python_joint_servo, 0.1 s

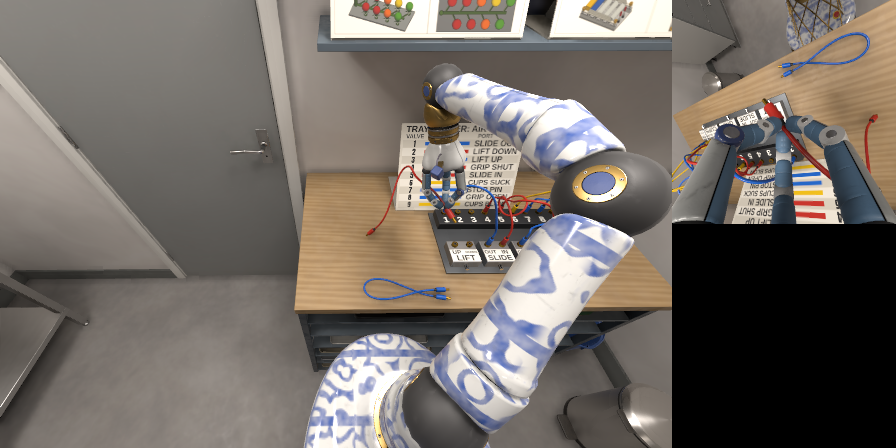R joints 49 40 70 84 -44 103 -15, 471 -106 280, -29 -22 -93, 75 55 -37, 7, tips 0 -12 146, 10 5 148, -10 5 148. Torso joints 597. Base. Head 0 50. Camera 17 152 737, 64 0 -77, 0 -100 0
arm.servo_j([0.858, 0.700, 1.229, 1.458, -0.762, 1.803, -0.265])
arm.gripper.move(0.007)
arm.move_thumb(0.000, -0.012, 0.146)
arm.move_index(0.010, 0.005, 0.148)
arm.move_middle(-0.010, 0.005, 0.148)
torso.move(0.597)
base.move(0.000, 0.000, 0.000)
head.move(0.000, 0.873)

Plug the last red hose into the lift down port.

arm.servo_j([0.874, 0.714, 1.226, 1.477, -0.820, 1.781, -0.365])
arm.gripper.move(0.000)
arm.move_thumb(0.000, -0.012, 0.145)
arm.move_index(0.007, 0.003, 0.147)
arm.move_middle(-0.007, 0.004, 0.147)
